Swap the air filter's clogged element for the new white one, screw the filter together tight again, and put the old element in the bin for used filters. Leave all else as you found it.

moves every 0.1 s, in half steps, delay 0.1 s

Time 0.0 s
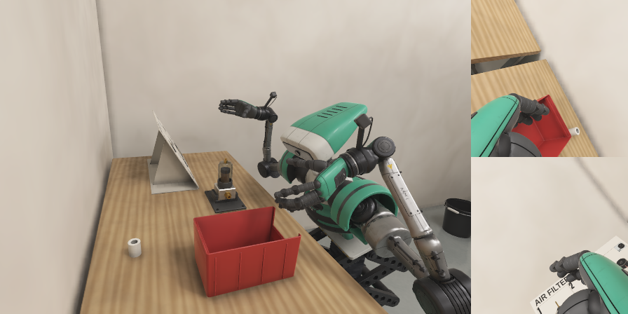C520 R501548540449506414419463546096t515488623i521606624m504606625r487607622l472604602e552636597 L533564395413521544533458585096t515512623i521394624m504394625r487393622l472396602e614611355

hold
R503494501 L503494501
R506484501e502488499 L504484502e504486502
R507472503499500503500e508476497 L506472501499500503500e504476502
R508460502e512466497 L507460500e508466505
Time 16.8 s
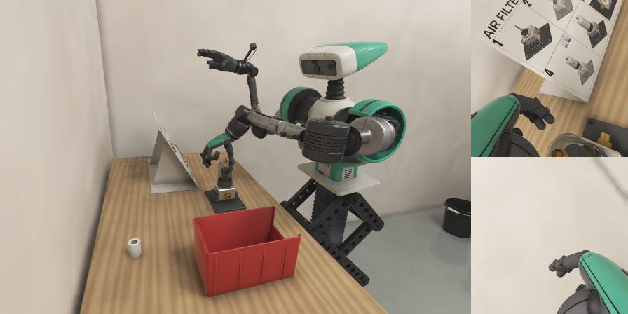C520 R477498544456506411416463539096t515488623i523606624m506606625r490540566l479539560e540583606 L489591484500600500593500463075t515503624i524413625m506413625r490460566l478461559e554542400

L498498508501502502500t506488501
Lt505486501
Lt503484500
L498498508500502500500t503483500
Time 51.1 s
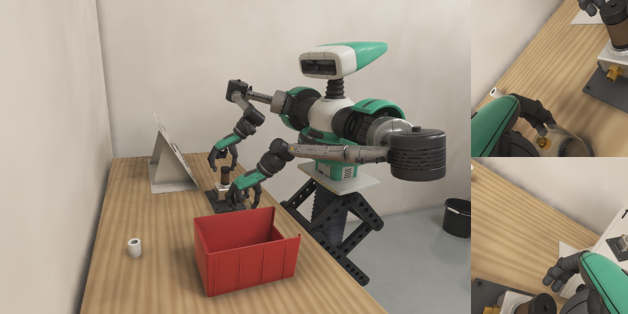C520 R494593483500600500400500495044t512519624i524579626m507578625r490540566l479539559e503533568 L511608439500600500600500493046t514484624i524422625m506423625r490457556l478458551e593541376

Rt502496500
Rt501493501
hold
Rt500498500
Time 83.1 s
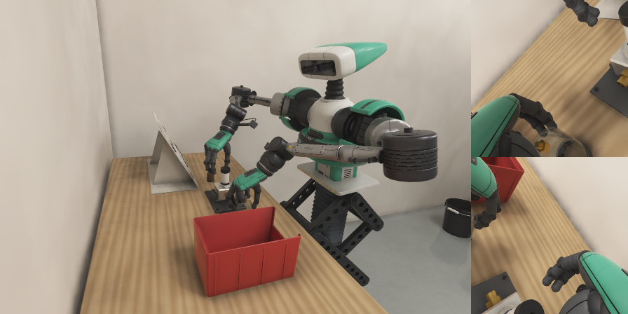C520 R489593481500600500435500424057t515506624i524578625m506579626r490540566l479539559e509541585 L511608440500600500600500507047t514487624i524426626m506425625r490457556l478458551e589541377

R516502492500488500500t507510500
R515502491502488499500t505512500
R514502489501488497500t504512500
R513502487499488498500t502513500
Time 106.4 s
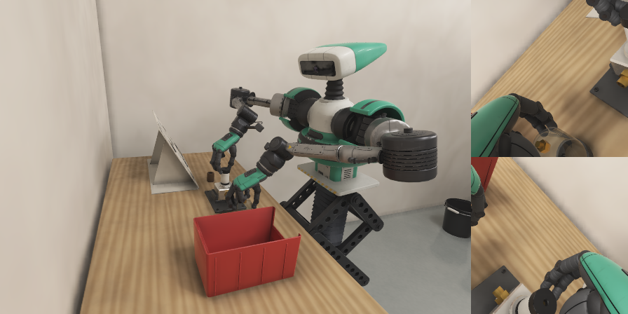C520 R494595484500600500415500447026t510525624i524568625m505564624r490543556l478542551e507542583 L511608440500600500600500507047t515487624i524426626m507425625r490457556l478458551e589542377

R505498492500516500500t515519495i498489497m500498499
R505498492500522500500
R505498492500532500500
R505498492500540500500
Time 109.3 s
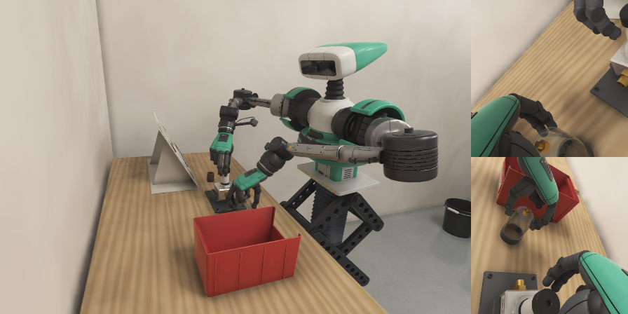C520 R494595483500600500495500400047t516515624i524577625m507578625r490541563l478540558e511545589 L511608440500600500600500507047t516487624i524426625m506425625r490457556l478458551e589542377

R500498500499450498500r500500502
Rr500500502l501500501
hold
Rr500499501
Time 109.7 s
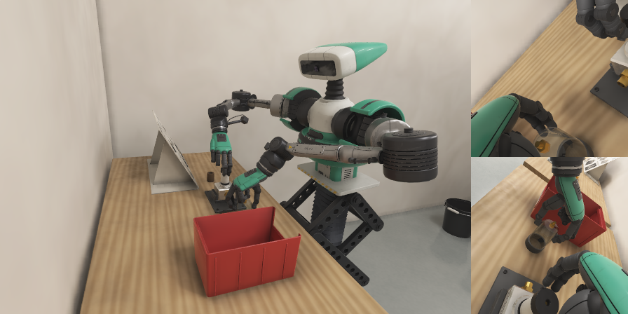C520 R494594483500600500517500401046t515516624i524577625m507578625r490541565l479539559e509546587 L511608440500600500600500507047t516487624i524426625m506425625r490457556l478458551e589541377

Rt500503500i500497500m500496500r500499501 Lt500480497
Rt500509500i500492500m500491500
R500500500500502500500t500511500i500489500m500488500
R502500499500506500500t500502500i500499500m500499500
R502500499500512500500t501511498i499496499m499495498r500500498l500500499
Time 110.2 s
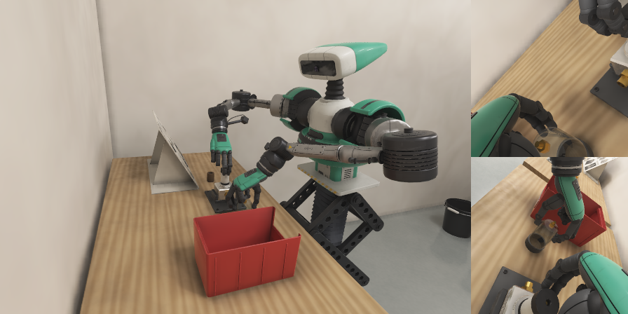C520 R494595483500600500517500401032t515523624i524570625m507570626r490540566l479539559e509546587 L511608440500600500600500507047t516487624i524426625m506425625r490457556l478458551e589542377

R500500500500524500500t503523493i499491497m499491495r500500497l500500497
R500500500500532500500t504530490i499486497m499486495
R502498499500522500500i499487497r500500497
Rt506529490i498486496m500486495r500500497l501501498
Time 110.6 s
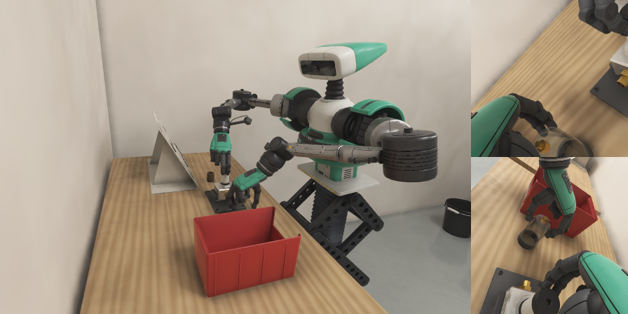C520 R494595483501600500499500400028t512525623i524569625m506569624r490540563l479539557e511545589 L511608440500600500600500507047t515487624i524426625m506425626r490457556l478458551e589542377

R499498498500502500500m500485495l501501498
Rm499486495r500500497l501501498
R499498498500504500500t508527491i498488496l500500498
R499498498501520502500t508526492i498488497m499487496r500501497l500500498
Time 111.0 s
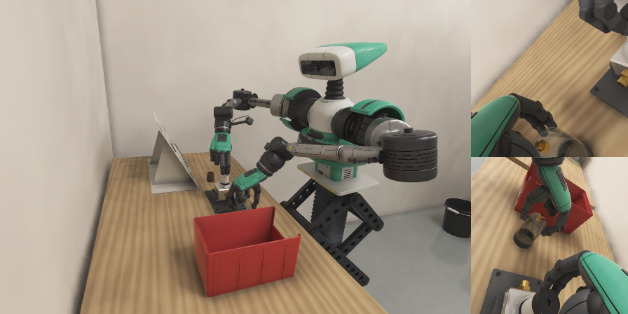C520 R494595483501600500498500400028t512525624i524568625m507569625r490540560l479540554e511545589 L511608440500600500600500507047t515487624i524426625m506425626r490457556l478458551e589542377

R499498498501534502500t508525492i498489497m500488496l500500498
R499498498498540501500r500501498l500501498
R497498499498540501500t511523493i497490497m499489496r500501498e504490507
R500500500502486499500t513523493
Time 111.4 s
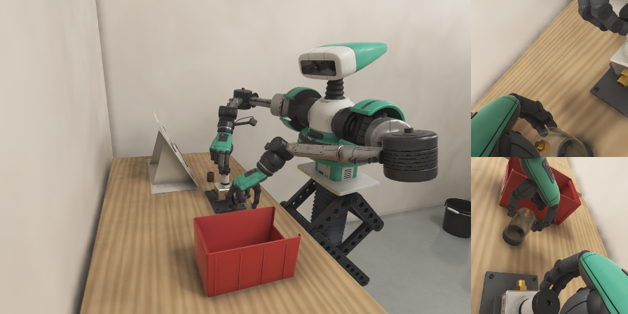C520 R494595483501600499475499403027t509525623i525567625m507568625r490541557l478541552e512543591 L511608440500600500600500507047t515487624i524426625m506425626r490457556l478458551e589542377

Rr500501499l500501499
Rt513523493r499502499
Lt499480497
hold
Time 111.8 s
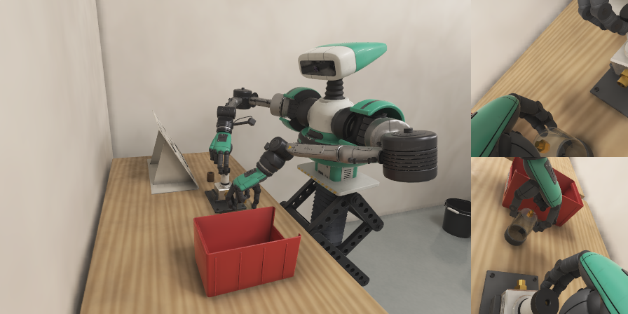C520 R494595483501600500485500401028t512525624i524568625m506567625r490542556l478542551e511544590 L511608440500600500600500507047t515487624i524426625m506425626r490457556l478458551e589542377

Rt506512498i499494499m500495499r500499500
Rt499500500i500499500m500499500
R503500498500500500500t500499500i500501500m500501500
Rt501499500i500502500m500502500
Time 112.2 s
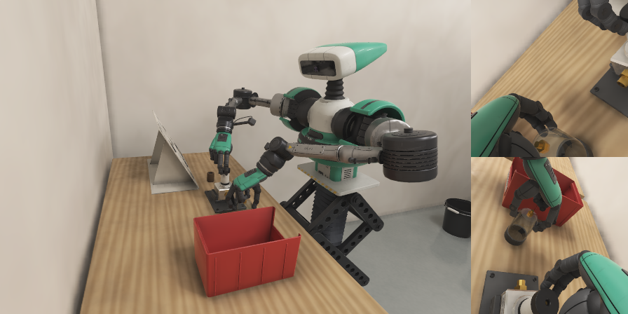C520 R494595483501600500485500401029t511524624i524569625m505568625r490542556l478542551e511544590 L511608440500600500600500507047t514487624i524426625m506424626r490457556l478458551e589542377

Rt502499500i500503500m500502500
Rt502498500i500503500m500503500
Rt503493500i500507500m500507500r500498502l500500502
Rt503493500i500505500r500498506l501498505 Lt502480497
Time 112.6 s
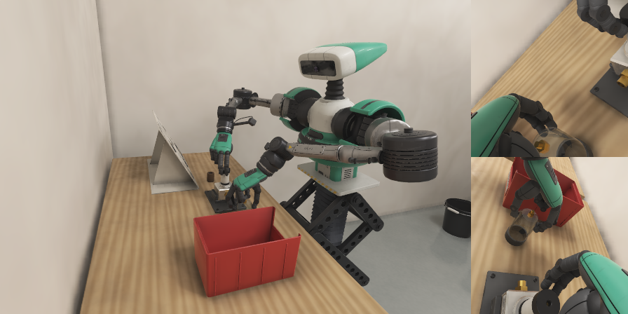C520 R494595483501600500485500401035t511521624i524572625m505570625r490542556l478542551e511544590 L511608440500600500600500507047t514487624i524426625m506424626r490457556l478458551e589542377

Rt502496500m501505500l501498506
Rt501500500m501501500l500499503 Lt502479497m500511497
R498486501t501496500i499506500m501506500r500500502l500500502 L500488500t502477496i499510498m500512496
R499468503t501490500i499511500m500511500r500500502l500500502 L500470500t502476496
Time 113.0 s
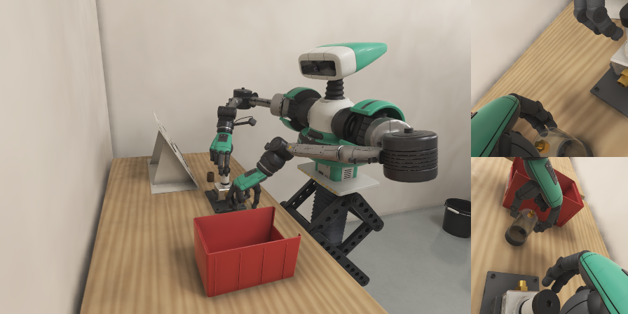C520 R494595483501600500485500401046t514516624i524577625m506577625r490540562l478540556e511543590 L511608440500600500600500507047t515487624i524426625m506424626r490457556l478458551e590541377

R496450517499502506500t501485500i500515500m500515500 L496444509500502500500
R493440538497502511500i500511500r500500502 L491424524500504500500
R488456568496504517500t500494500r500500502l500500501 L488412538500508500500e475460513
R484482592493504523500r500500502 L485410547500510500500e469452519
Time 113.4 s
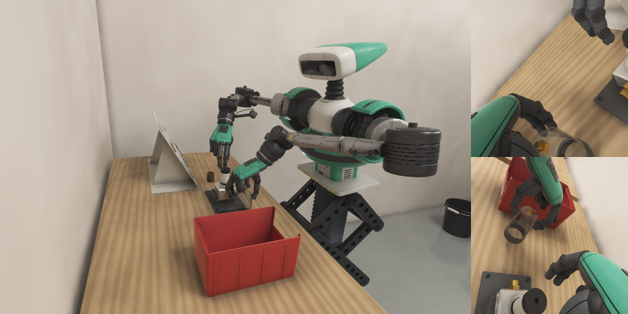C520 R493586487497600499484499401073t515503624i524591625m506591625r490540564l478540558e514541594 L510597442500600500600500506046t515487624i524426625m506425625r490457556l478458551e589538377

R482514600491504524500 L481408552500510500500
R484536599493504523500l501499501 L481410552500510500500
R484550592495504522500 L478416556500512500500
R486560587495504522500 L476424564500512500500
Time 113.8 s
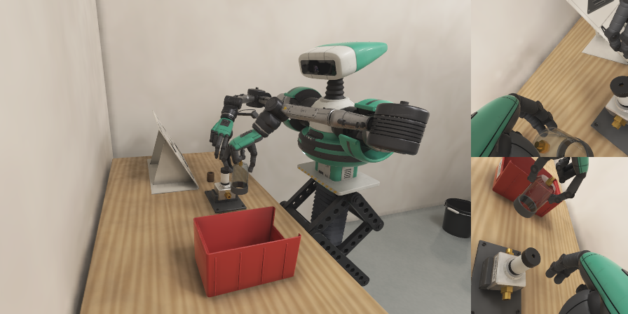C520 R489587507479598494482490402077t515501624i524593625m506593625r490540566l478540559e532545612 L506578453500600500600500499046t515487624i524426625m506425625r490457556l478458551e582528382

R486564579497504521500 L472442576500514500500e442460548
R487566574495504519500 L468462588500518500500e438466555
R490558560495504515500 L466490589500518500500e436482556
R494542544497502511500 L467512587501516502500e438496555
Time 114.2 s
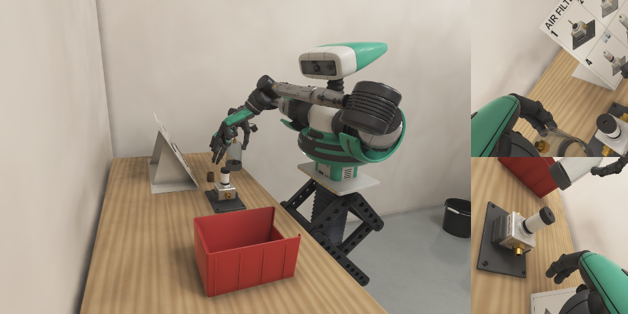C520 R485600524464593491481483403077t515501624i524593625m506593625r490540566l479539559e551548622 L501566469500600500599500487046t515487624i524426625m506425625r490457556l478458551e569520392

R496522524 L474520568501514502500e452502544
L482520547501510502500
L491514524501506502500
L498504508
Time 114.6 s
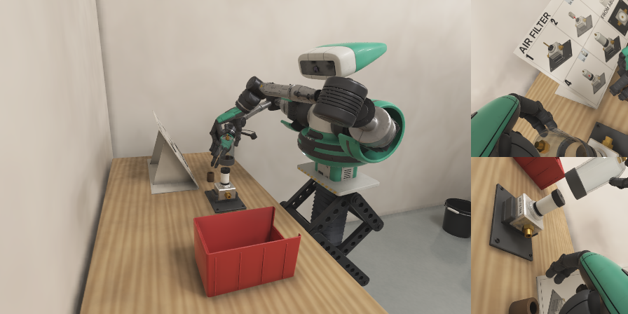C520 R484606530459591490481481404077t515501624i524593625m506593625r490540566l479539559e557548623 L495569484500600500597500477046t515487624i524426625m506425625r490457556l478458551e559520402

L500500500
hold
hold
hold
L500512500
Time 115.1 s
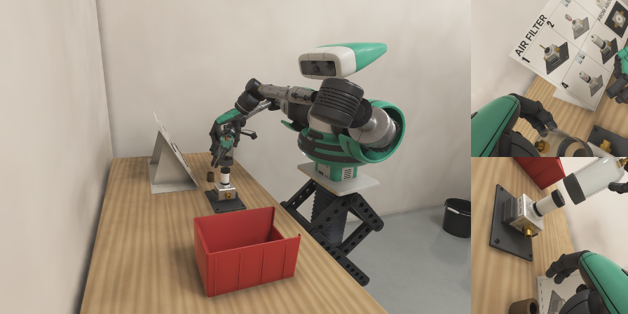C520 R484606530459591491481481404077t515501624i524593625m506593625r490540566l479539559e557548623 L495570485500600500597500476046t515487624i524426625m506425625r490457556l478458551e558521402

L500528500
L500542500
L500548500
L502550499
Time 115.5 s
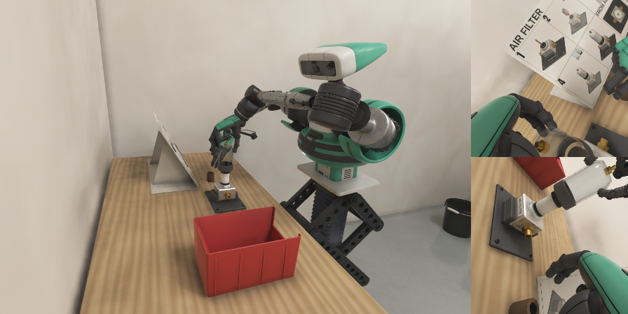C520 R484606530459591491481481404077t515501624i524593625m506593625r490540566l479539559e557548623 L494578485500600500597500476046t515487624i524426625m506425625r490457556l478458551e557524402

L502548499e496512498
L500542500
L500534500
L500520500
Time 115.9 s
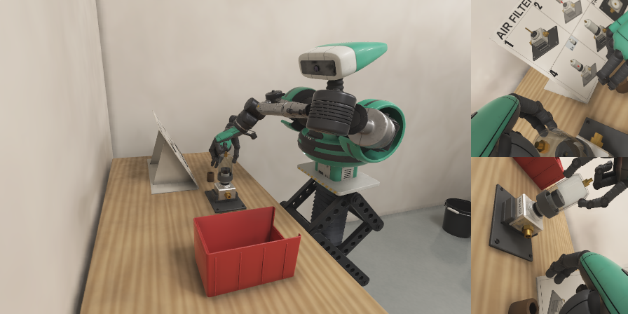C520 R484606530459591491481481404077t515501624i524593625m506593625r490540566l479539559e557548623 L494586485500600500597500476046t515487624i524426625m506425625r490457556l478458551e556526402

R500500500
hold
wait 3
L503500501
hold
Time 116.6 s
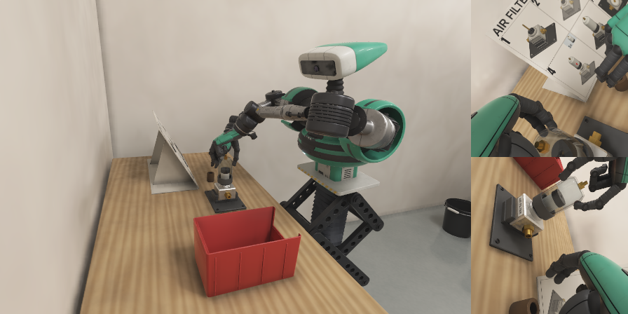C520 R484606530459591491481481404077t515501624i524593625m506593625r490540566l479539559e557548623 L494588485500600500597500476046t515487624i524426625m506425625r490457556l478458551e555528402

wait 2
L502500499
L502504499
L500508500
L500508500
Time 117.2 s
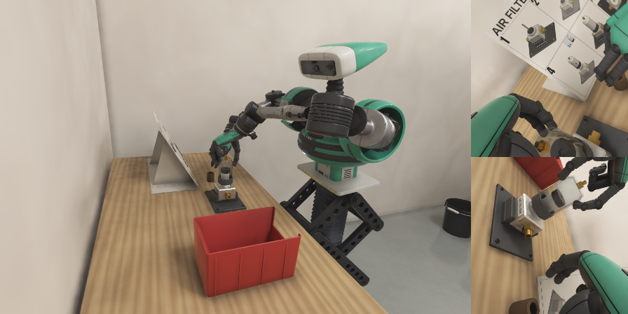C520 R484606530459591491481481404077t515501624i524593625m506593625r490540566l479539559e557548623 L495589485500600500597500476046t515487624i524426625m506425625r490457556l478458551e555528402

L500508500
L500508500
L500508500
L502510499
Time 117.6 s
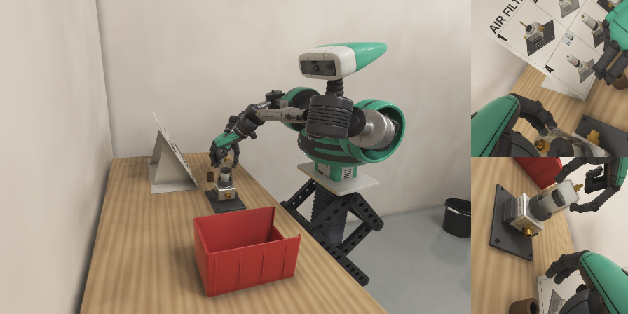C520 R484606530459591491481481404077t515501624i524593625m506593625r490540566l479539559e557548623 L494590485500600500597501476046t515486624i524425625m506424625r490457556l478458551e555529402

L500498500
L502498499
hold
hold
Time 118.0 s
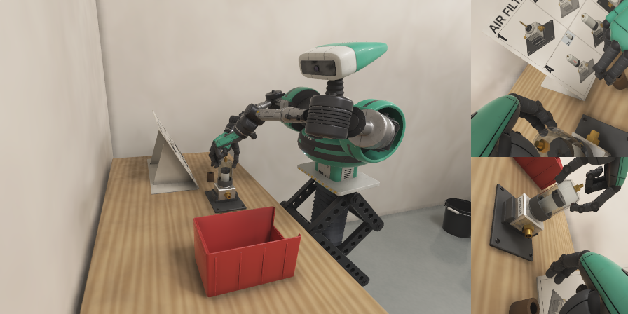C520 R484606530460591491480481404077t515501624i524593625m506593625r490540566l479539559e557548623 L494590485500600500597500476046t515486624i524425625m506424625r490457556l478458551e555529402

hold
hold
L502500499500516500500t503476496i499511498m499514497
L503500501500536500500
L503502501502558499500e517508478
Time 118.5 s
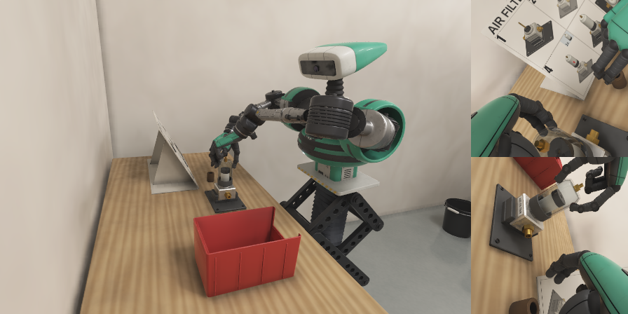C520 R484606530459591491481481404077t515501624i524593625m506593625r490540566l479539559e557548623 L494590485500600500595500469046t516486624i524425625m506424625r490457556l478458551e556530400

L503502501502576499500
L503502501502584499500t501477496m501513496
L503502501502586499500
L503502501502586499500e485576502
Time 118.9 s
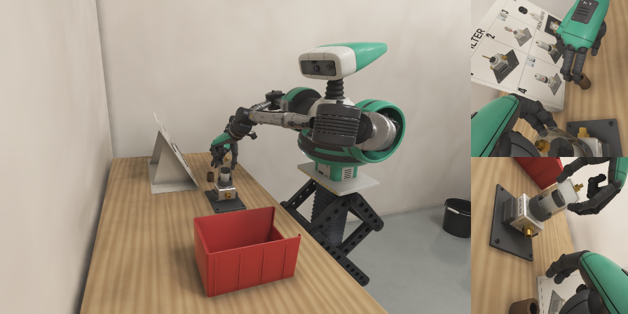C520 R484606530459591491481481404077t515501624i524593625m506593625r490540566l479539559e557548623 L495590485500600500565500424046t516486625i524425625m506424625r490457556l478458551e557536397

L503504501502594499500t500478496
L503504501502600499500
L503498501502574499500
L501492502502534499500
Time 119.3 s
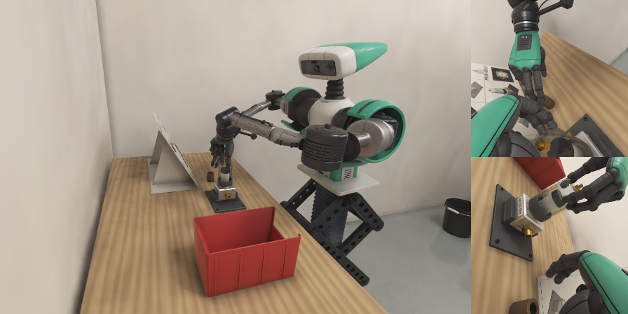C520 R484606530459591491480481404077t515501624i524593625m506593625r490540566l479539559e557548623 L495590485500600500510500401046t516487625i524426625m506425625r490457556l478458551e553547401

L501490502
hold
hold
hold
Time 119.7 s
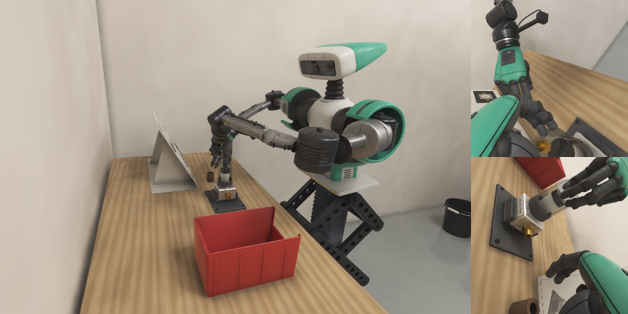C520 R484606530459591491481481404077t515501624i524593625m506593625r490540566l479539559e557548623 L495590485500600500495500400046t516487625i524426625m507425625r490457556l478458551e551549403

L498492508500498500500t499485498i499506499m500507498
L494492513500496500500t500496500i500501500m500502500
L490492518500492500500t500499500i500499500m500499500
L485494521500488500500t499499500i500497500m500497500
L483498525498484501500t498497500i500496500m500495500
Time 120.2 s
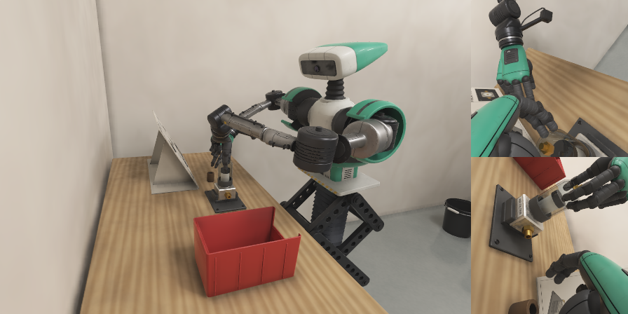C520 R484606530459591491481481404077t515501624i524593625m506593625r490540566l479539559e557548623 L494590487501600500500500400053t518494625i524426625m507426625r490457556l478458551e549548405

L483498525498480501500t499495500i500496500m500496500
L480498522500478500500t499494500i500491500m500492500r500501502l500501501
L481498519500476500500t501493500i500490500m500491500r500502506l501503503
L482498521498474501500t502492500r500501504l500501504
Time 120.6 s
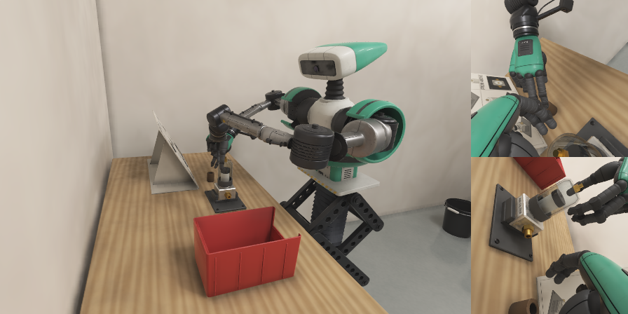C520 R484606530459591491481481404077t515501624i524593625m506593625r490540566l479539559e557548623 L489590489501600500512500401066t513501624i524421625m507420625r490457556l478458551e548547407

L484498519498474501500t504491500r500503504l500501503e495480508
L487498520498474501500t506491501i499499500r500501505l501501505
L491498520500472500500t508492501
L494500518500472500500t509493501l501500504
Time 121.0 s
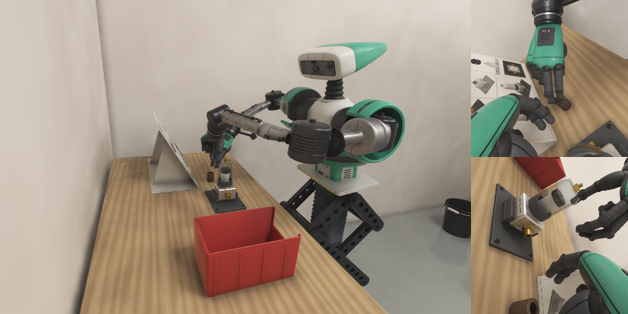C520 R484606530460591491480481404077t515501624i524593625m506593625r490540566l479539559e557548623 L485590493500600500532500405067t509496624i524413625m507413625r490460563l479461557e547544409

L496502517498472501500t511495501r500500502l500500502
L501504516498472501500t511498501
L502504515500474500500t511501500
L505504511500474500500t511504500
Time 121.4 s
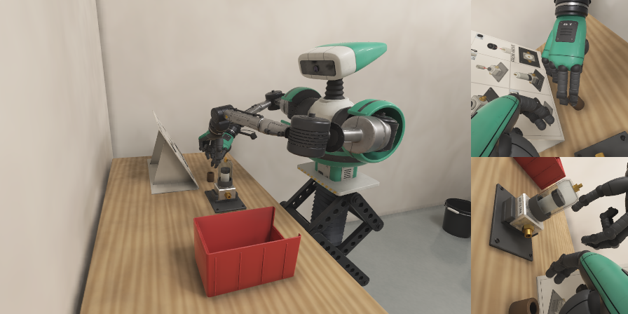C520 R484606530459591491480481404077t515501624i524593625m506593625r490540566l479539559e557548623 L483589497500600500549500413059t513487624i523413625m507413625r490460566l479461559e547540410

L507504507500472500500t508507500
L509504504500472500500t505508500e504472500
L510504501499472498500t502509500
L511504498498474501500t500509500
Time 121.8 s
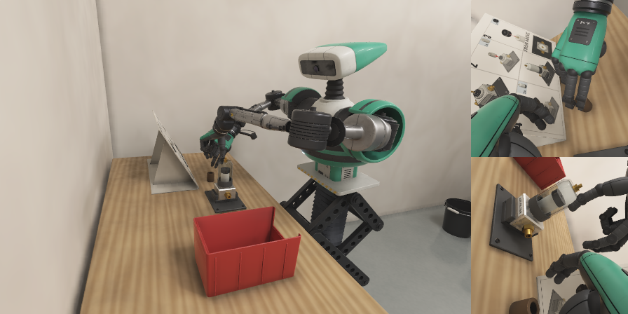C520 R484606530459591491481481404077t515501624i524593625m506593625r490540566l479539559e557548623 L484590499500600500565500424061t522489625i523413625m507413625r490460566l479461560e547535410

L513504494498474501500t498509500
L513504490500472500500t496509499
L512504485500472500500t495508499
L513504483500474500500t494508499
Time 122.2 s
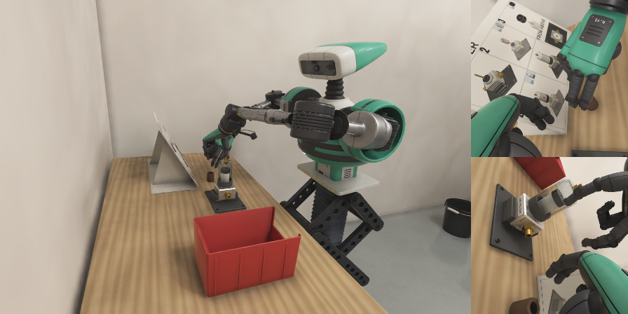C520 R484606530459591490480481404077t515501624i524593625m506593625r490540566l479539559e557548623 L486590498500600501578500438066t521494625i523413625m507413625r490460566l479461560e549532409

L512504478497474499500t493507499
L511504477497474499500t492506499
L509504473500474500500t491505499e509488492
L507504470500474500500t491503499e509488492
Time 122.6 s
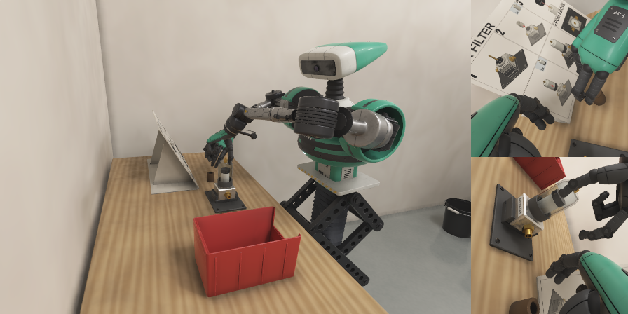C520 R484606530459591490481481404077t515501624i524593625m506593625r490540566l479539559e557548623 L489590495500600500589500454070t519498624i523413625m507413625r490460566l479461560e550530408

L504502469498476501500t490501499e509488492
L502504468497476499500t490498500
L499502468497476499500t491496500
L497502476498484501500t492494500
